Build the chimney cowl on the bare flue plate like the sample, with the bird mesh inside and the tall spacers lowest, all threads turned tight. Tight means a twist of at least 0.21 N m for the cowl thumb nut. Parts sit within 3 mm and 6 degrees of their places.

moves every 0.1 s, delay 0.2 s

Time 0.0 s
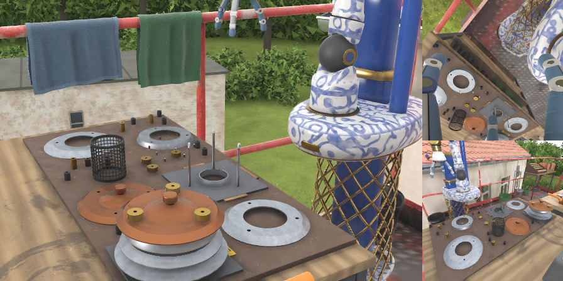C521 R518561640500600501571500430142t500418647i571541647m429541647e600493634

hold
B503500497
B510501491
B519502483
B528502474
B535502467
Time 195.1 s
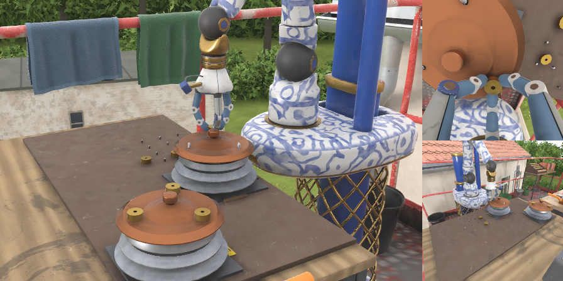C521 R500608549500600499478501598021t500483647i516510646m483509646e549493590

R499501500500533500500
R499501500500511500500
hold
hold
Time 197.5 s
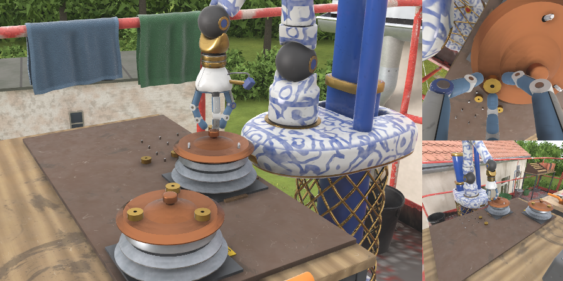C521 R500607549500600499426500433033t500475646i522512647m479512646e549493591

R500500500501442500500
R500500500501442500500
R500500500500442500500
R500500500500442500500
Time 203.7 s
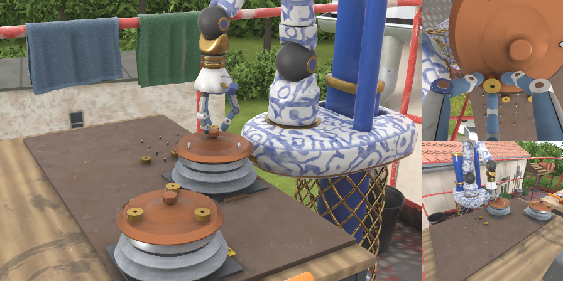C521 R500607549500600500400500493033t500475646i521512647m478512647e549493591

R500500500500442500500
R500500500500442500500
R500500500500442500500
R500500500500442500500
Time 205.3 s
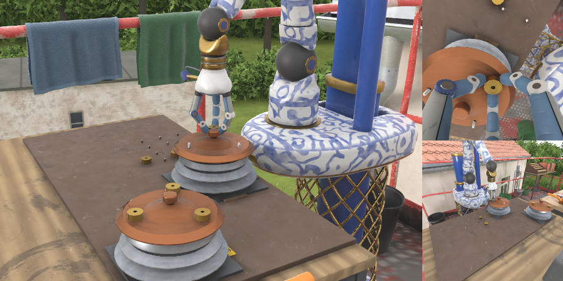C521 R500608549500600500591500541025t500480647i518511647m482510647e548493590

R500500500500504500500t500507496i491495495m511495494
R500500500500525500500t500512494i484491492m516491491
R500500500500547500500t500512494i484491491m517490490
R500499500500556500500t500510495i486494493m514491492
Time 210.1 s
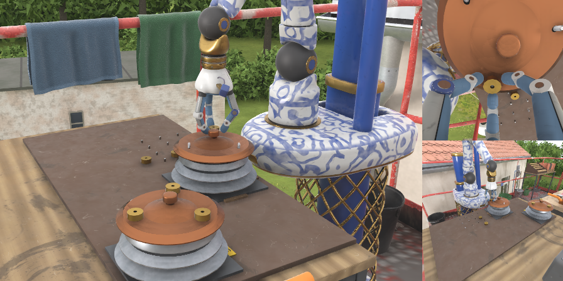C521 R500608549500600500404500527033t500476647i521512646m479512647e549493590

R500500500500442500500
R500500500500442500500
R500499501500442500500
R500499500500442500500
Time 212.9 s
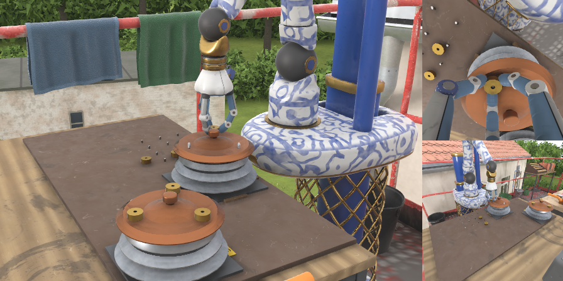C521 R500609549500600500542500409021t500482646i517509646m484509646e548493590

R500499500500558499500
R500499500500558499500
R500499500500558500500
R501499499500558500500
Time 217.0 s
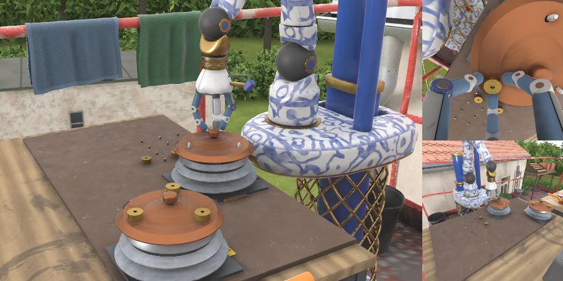C521 R500608549500600499427500432034t500475646i521513647m479512647e549493591

R500499500500442500500
R500499500500442500500
R500500500500442500500
R500500500500442501500
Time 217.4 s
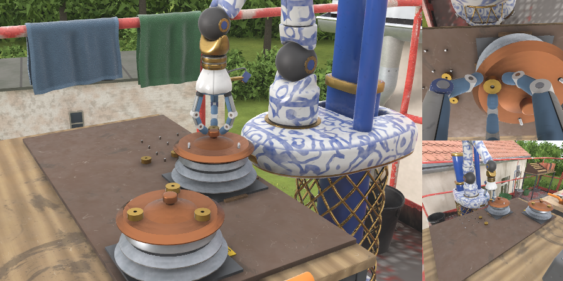C521 R500608549501600499507499400034t500475646i522513647m479512647e548493591

R500500500500442501500
R500501500500442500500
R499501500500442500500
R500501500500442501500t500502500i498499500m502499500
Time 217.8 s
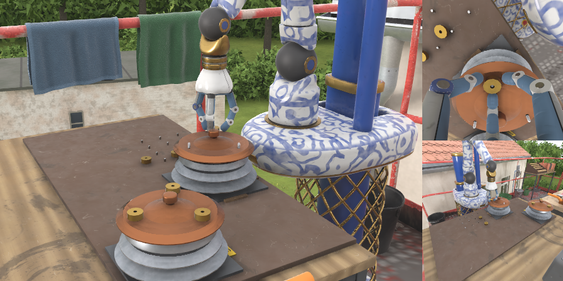C521 R500608549500600499582499443034t500475646i522513647m479512647e548493591

R501501500500442501500t500505500i496497500m504498500
R500500500500446500500
R499500500500467500500t500505500i496497500m504498500
R500500500500489500500t500505500i495498500m500501500
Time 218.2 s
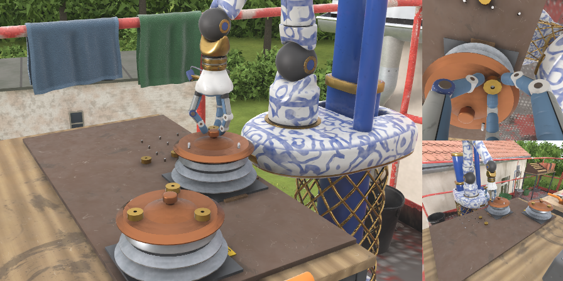C521 R500609549500600500596500528027t500478646i519511647m482510646e548493590

Rt500502500i500500499m500501500
R500500500500504500500t500508496i489493494m511494494
R500500500500524500500t500516491i479487486m522487487
R500500500500544500500t500517491i478486486m522487487
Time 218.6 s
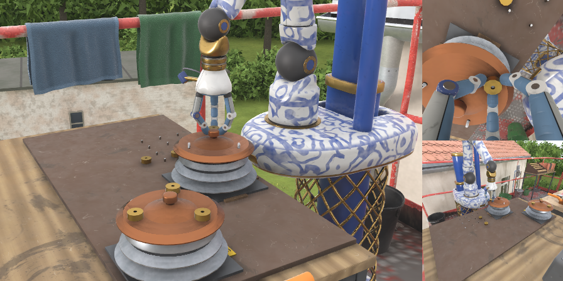C521 R500609549500600500589500545025t500481647i518511647m482511647e548493590

R500499500500552500500i478487487m520487488
R500499500500554500500t500518490i476486485m521485486
R500499500500554500500t500521489i474485483m523484484
R500499500500554500500t500522488i472484482m524483483
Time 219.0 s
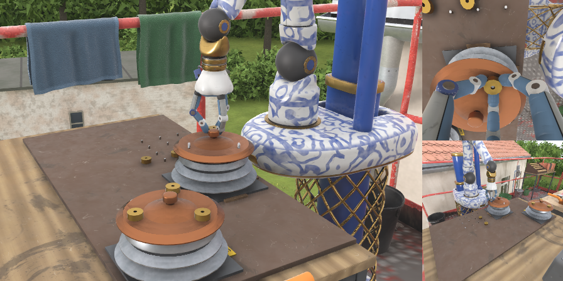C521 R500609549500600500598500482021t500482646i517509646m485510645e548493590

R500499500500554499500
R500499500500554499500
R500499500500554500500
R500499500500554500500
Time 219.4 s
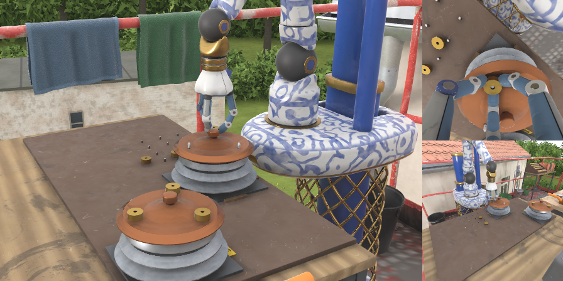C521 R500609549500600500561499421020t500482646i516509646m485510645e548493590

R500499500500554500500
R500499500500554500500
R500499500500554500500
R500499500500554500500
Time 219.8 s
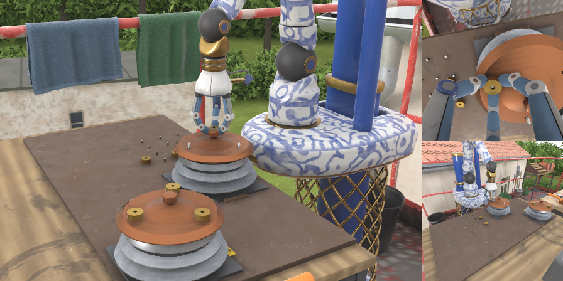C521 R500609549500600500472500404020t500482646i516509646m485510645e548493590

R500499500500554500500
R500499500499552500500t500520489i476486484m521483486
R500499500499543500500t500516492i481489489m515486490
R500499499500533500500
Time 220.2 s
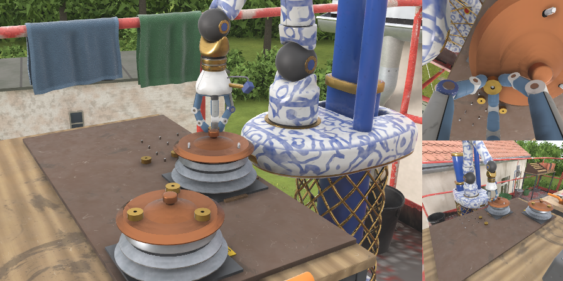C521 R500609549500600500411500455020t500482646i516509646m485510645e548493590

R500500499500528500500t500517491i479489487m517485488
R500499499500525500500t500520489i476488485m519483486
R500499499500515500500t500522488i474486483m522482484
R500500499500505500500t500523487i473486482m523481483
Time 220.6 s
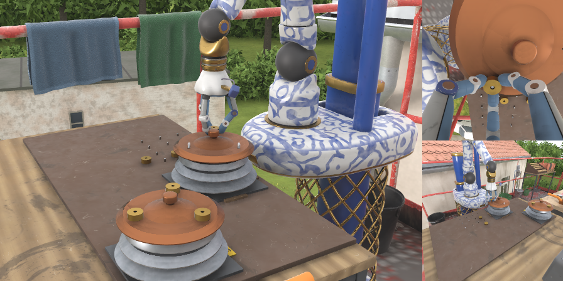C521 R500609549500600500400500500020t500482646i517509646m485510646e548493590

hold
hold
R500499499500513500500
R500499499500526500500
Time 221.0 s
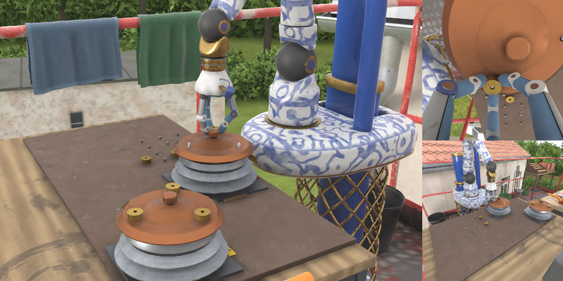C521 R500609549500600500401500513020t500482646i516509646m485510646e548493590

R500499499500530500500m522480483
R500499499500530500500
R500499499500530500500
R500499499500528500500
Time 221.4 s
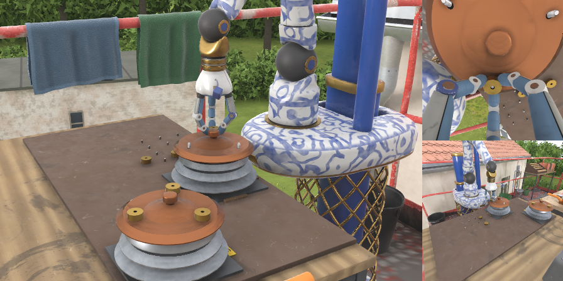C521 R500609550500600500412500548020t500482646i517508646m486510646e548493590

R500499499500518500500m521478483
hold
hold
R500499499499510500500
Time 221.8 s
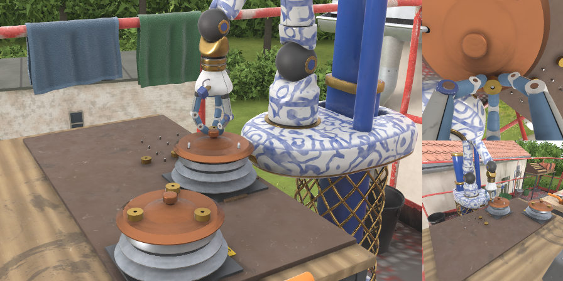C521 R500609550501600500433500574020t500482646i517508646m486510646e548493590

R500499499499519500500
R500499499500522500500
R500499499500521500500
R500499499500513500500
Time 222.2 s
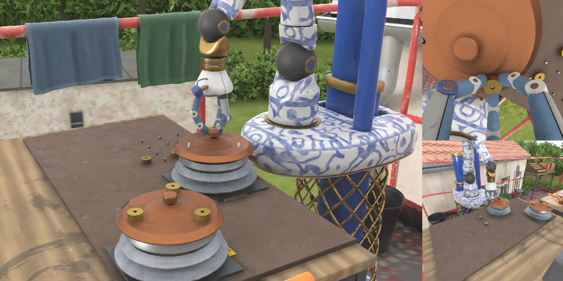C521 R500609550501600499447501585020t500482646i517508646m485510646e548493590

R500499499500505500500t501522487i472487482m520477483
hold
hold
R500499499500510500500
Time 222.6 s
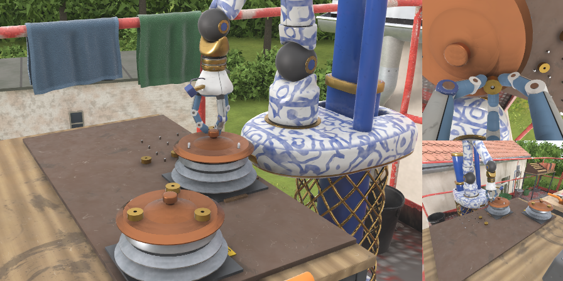C521 R500609550501600499462501592020t500482646i516509646m485510646e548493590

R500499499500519500500
R500499499500522500500
R499499499500522500500
R499499499500514500500
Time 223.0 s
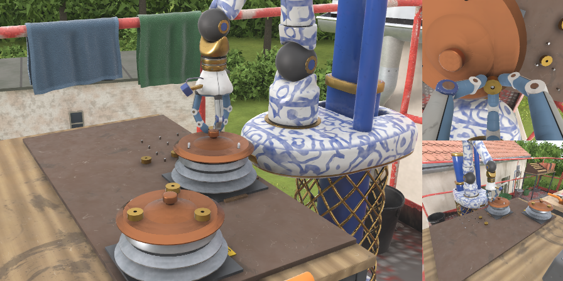C521 R500609550501600499479501598020t500482646i517508646m485510646e548493590

hold
Rt501522488m519476483
hold
R500499499500501501500t501522487
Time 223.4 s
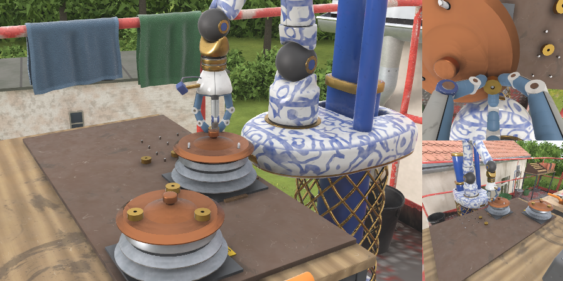C521 R500609550501600499496501600020t500482646i517508646m485510646e548493590

R500499499500508500500
R499499499500515500500
R499499499500518500500
R499499499500517500500
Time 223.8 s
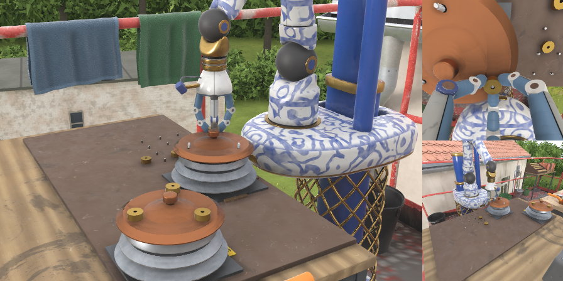C521 R500609550501600499501501600020t500482646i517508646m485510646e548493590

R499499499500510500500
Rt501522487i472488482m519475483
R499499499500501500500
hold
